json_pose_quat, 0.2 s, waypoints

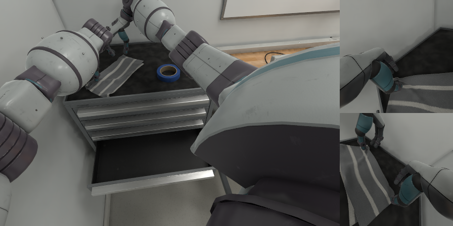R 826 -587 1005, 0 1 -100, 68 73 0, 43, tips 21 26 153, 30 89 155, 6 89 154. L 774 -357 1005, 6 -7 -100, -84 -54 -2, 42, tips 21 -27 153, 29 -90 154, 6 -89 155. Camera 105 -63 1518, 38 -52 -77, -80 -60 0
{"right": {"position": [0.826, -0.587, 1.005], "rotation": [0.002, -0.365, -0.931, -0.003], "gripper": 0.043, "thumb": [0.021, 0.026, 0.153], "index": [0.030, 0.089, 0.155], "middle": [0.006, 0.089, 0.154]}, "left": {"position": [0.774, -0.357, 1.005], "rotation": [0.015, 0.877, -0.479, 0.045], "gripper": 0.042, "thumb": [0.021, -0.027, 0.153], "index": [0.029, -0.090, 0.154], "middle": [0.006, -0.089, 0.155]}}

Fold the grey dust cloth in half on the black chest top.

{"right": {"position": [0.830, -0.584, 0.990], "rotation": [0.003, -0.302, -0.953, 0.000], "thumb": [0.021, 0.027, 0.153], "middle": [0.006, 0.090, 0.154]}, "left": {"position": [0.782, -0.350, 0.991], "rotation": [0.015, 0.879, -0.475, 0.051], "index": [0.029, -0.089, 0.154]}}
